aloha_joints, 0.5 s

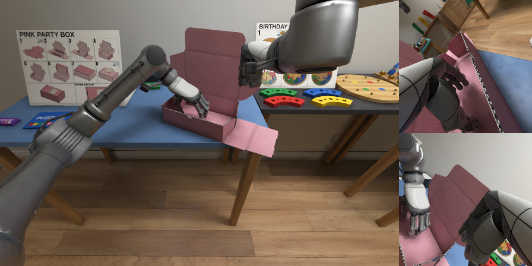R joints 130 71 -102 125 -119 57 -93, 579 -119 1004, 41 7 -91, 89 16 42, 0, tips 22 47 87, 19 51 134, 7 47 81, -11 43 71. L joints 66 32 -34 88 95 -87 -54, 673 30 826, 16 -11 -98, 37 93 -5, 66, tips 12 -10 134, 25 -92 136, 6 -92 135, -11 -93 132. Torso joints 501. Base. Head 0 41. Camera 139 -1 1207, 75 0 -66, 0 -100 0
[1.146, 0.554, -0.597, 1.537, 1.651, -1.526, -0.935, 0.64, 0.012, -0.010, 0.134, 0.025, -0.092, 0.136, 0.006, -0.092, 0.135, -0.011, -0.093, 0.132, 2.261, 1.236, -1.788, 2.178, -2.069, 0.991, -1.627, 0.00, 0.022, 0.047, 0.087, 0.019, 0.051, 0.134, 0.007, 0.047, 0.081, -0.011, 0.043, 0.071, 0.501, 0.000, 0.000, 0.000, -0.001, 0.720]

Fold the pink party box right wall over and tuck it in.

[1.133, 0.549, -0.603, 1.532, 1.642, -1.517, -0.947, 0.64, 0.012, -0.010, 0.134, 0.025, -0.092, 0.136, 0.006, -0.092, 0.135, -0.011, -0.093, 0.132, 2.260, 1.236, -1.788, 2.177, -2.069, 0.990, -1.627, 0.00, 0.023, 0.048, 0.086, 0.018, 0.052, 0.134, 0.007, 0.047, 0.080, -0.011, 0.043, 0.071, 0.501, 0.000, 0.000, 0.000, -0.001, 0.721]
